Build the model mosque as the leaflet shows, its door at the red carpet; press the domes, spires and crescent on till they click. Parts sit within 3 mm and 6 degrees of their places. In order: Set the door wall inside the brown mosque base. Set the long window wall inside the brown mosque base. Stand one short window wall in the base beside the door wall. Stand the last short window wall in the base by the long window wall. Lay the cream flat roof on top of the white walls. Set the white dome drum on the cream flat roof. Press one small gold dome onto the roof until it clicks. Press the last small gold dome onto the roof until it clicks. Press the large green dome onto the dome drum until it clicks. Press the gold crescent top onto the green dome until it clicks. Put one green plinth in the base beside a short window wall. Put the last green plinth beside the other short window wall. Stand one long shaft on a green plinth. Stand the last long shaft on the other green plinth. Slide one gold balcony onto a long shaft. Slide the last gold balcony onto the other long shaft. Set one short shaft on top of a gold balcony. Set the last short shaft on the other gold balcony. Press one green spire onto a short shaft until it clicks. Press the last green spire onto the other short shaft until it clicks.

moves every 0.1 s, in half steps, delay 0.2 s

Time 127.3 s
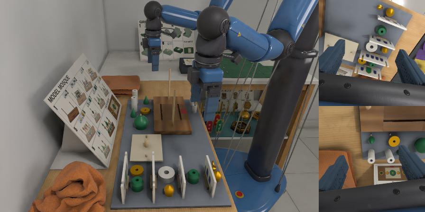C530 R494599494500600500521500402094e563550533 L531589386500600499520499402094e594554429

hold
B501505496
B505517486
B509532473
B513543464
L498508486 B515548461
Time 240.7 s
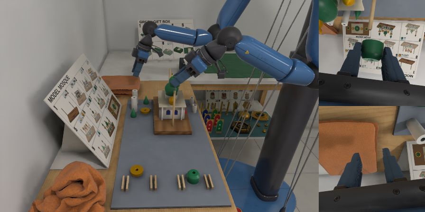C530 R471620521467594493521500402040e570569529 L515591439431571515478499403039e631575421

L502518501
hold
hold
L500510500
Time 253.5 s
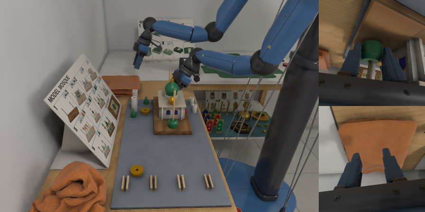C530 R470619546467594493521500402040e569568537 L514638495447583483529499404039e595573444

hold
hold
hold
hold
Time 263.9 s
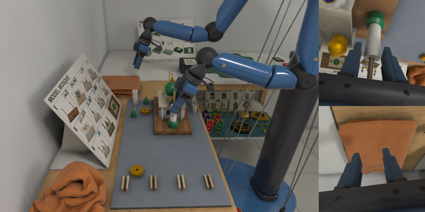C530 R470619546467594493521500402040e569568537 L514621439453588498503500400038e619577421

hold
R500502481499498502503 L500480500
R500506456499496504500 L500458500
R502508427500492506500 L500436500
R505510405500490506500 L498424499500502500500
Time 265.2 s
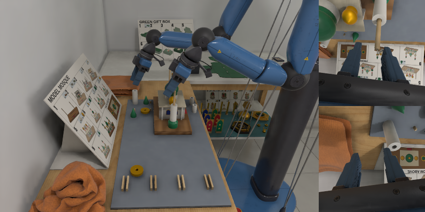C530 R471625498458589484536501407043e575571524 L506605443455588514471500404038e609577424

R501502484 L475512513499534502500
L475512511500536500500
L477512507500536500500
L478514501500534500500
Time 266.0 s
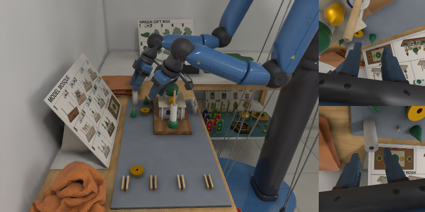C530 R471625493457589483538500407043e575571523 L497611446467588534428499431038e593576423

L484512484500534500500
L485512482500534500500
L486512480498534499500
L484514478498534499500
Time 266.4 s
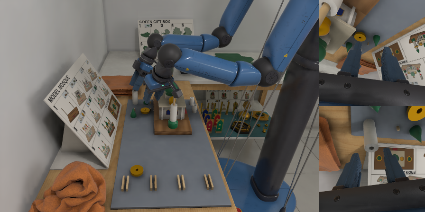C530 R471625493457589483538500407043e575571523 L492614442479588542410500456038e584573422

L484514478500534500500
L486512478500534500500
L488512479499532502500
L489510482499528502500
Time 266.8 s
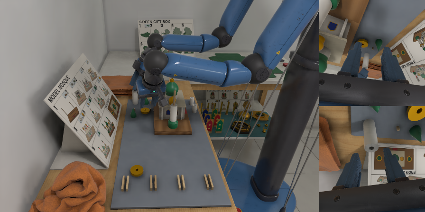C530 R471625493457589483538500407043e575571523 L489617438489588546403500478038e574569419

L494506487500518500500
L496502492498510499500
hold
L500500500500502500500
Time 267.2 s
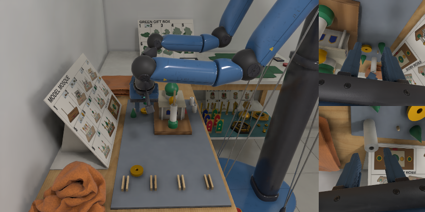C530 R471625493457589483538500407043e575571523 L487619435497588547400499495038e568566417

hold
hold
R501510498
R501520498
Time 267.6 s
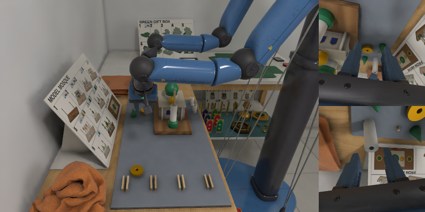C530 R471625493457589483538500407043e575571523 L487619434498588547400499497038e567566417

R501528498
R501530498
R501524498
R501512498499498502460
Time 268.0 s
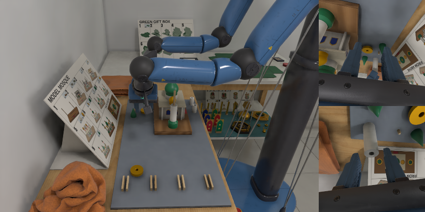C530 R471631493457589483538500407043e574571523 L487619434498588547400499497038e567566417

R502506501500498500460
R502504501500500500460
hold
R500500500500500500466
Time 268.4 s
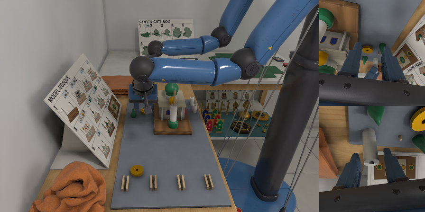C530 R471633493457589483538500408034e574571523 L487619434498588547400499497038e567566417

hold
hold
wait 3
R500482500
R502460501
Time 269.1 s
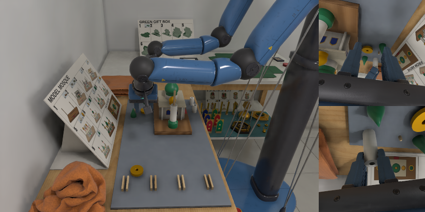C530 R471633493457589482538500408023e574571523 L487619434498588547400499497038e567566417

R516436501500502500500 L500498500
R533420503
R548418501500502500500
R563426502498504499500
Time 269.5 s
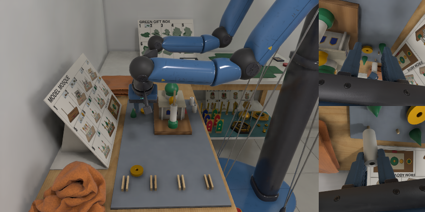C530 R475620493456588483537501407023e578572523 L487619434498588547400499497038e567566417

R569428502500504500500
R569426502501504498500
R567428501501504498500
R570430500500504500500
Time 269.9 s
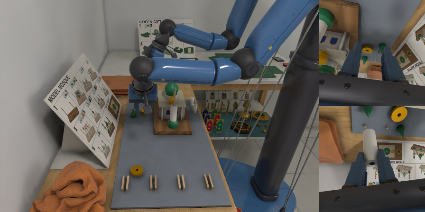C530 R489604494456588484534500406023e589575525 L487619434498588547400499497038e567566417

R569428502498504499500
R567428502499504497500
R561438501501504498500
R549450500
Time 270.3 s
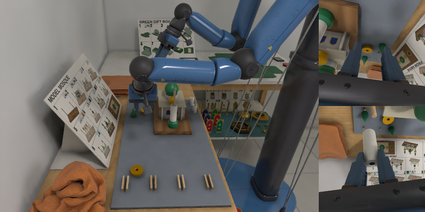C530 R502590494455588485532500405023e596577527 L487619434498588547400499497038e567566417

R532474500
R519498500
R508512501500502500500
R503518499
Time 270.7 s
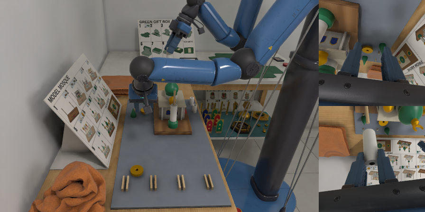C530 R512582494456588486531500405023e598577527 L487619434498588547400499497038e567566417

R502514501
R502504501
hold
hold
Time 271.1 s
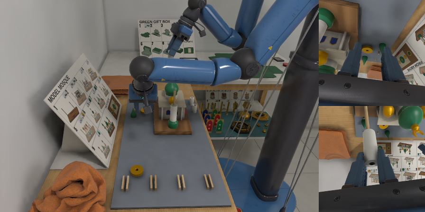C530 R512584494455588486530500405023e600577528 L487619434498588547400499497038e567566417

R500510500
R499522502
R499526502
R500522500
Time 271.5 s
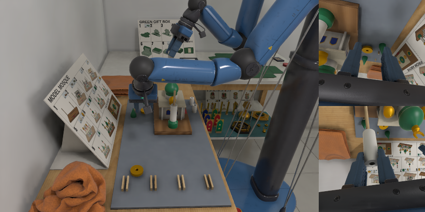C530 R512587494455588486530500404023e602577528 L487619434498588547400499497038e567566417

R502512501
hold
hold
R500514500
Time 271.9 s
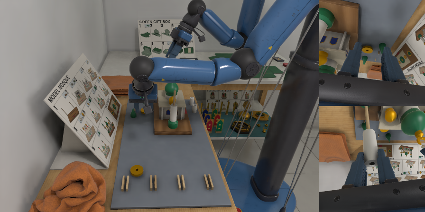C530 R512590494455588486530500404023e604577529 L487619434498588547400499497038e567566417

R500530500
R500546500
R502556501
R502560501
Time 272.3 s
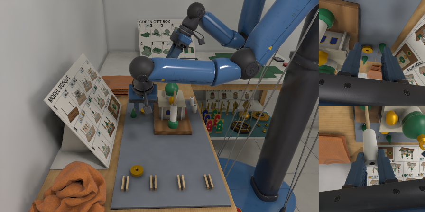C530 R512598494455588486530500404023e606577530 L487619434498588547400499497038e567566417

R502560501
R500560500
R500558500
R500552500
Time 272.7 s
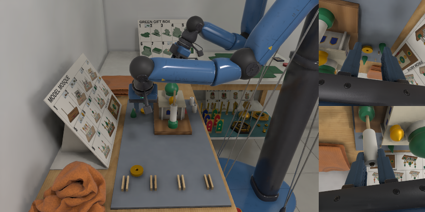C530 R512610494455588486530500405023e611577532 L487619434498588547400499497038e567566417

R500546500
R500532500
R502518501500500500515
R502508501
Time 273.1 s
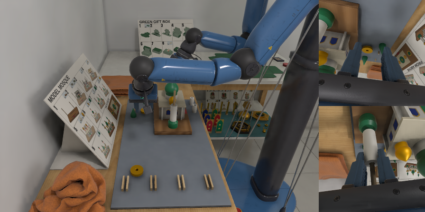C530 R512620494455588486530500404023e612577533 L487619434498588547400499497038e567566417

hold
R500500500
hold
hold
